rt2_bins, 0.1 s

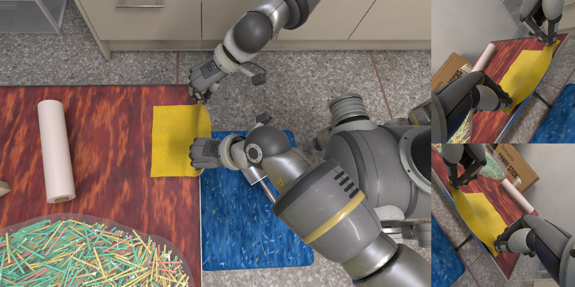R 635 -159 641, 5 0 -100, 95 31 4, 0, tips 13 36 106, 21 39 104, 5 45 107, -9 36 47, -18 35 43. L 635 -5 641, 5 0 -100, -95 31 -5, 0, tips 12 -35 105, 19 -37 104, 5 -44 106, -8 -36 47, -18 -35 43. Camera 642 172 1194, -5 -36 -93, -100 4 4

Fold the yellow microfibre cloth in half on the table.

0 134 128 129 128 131 128 255 128 128 128 128 128 128 128 128 128 128 128 128 128 128 128 134 128 129 128 131 128 253 128 128 128 128 128 128 128 128 128 128 128 128 128 128 128
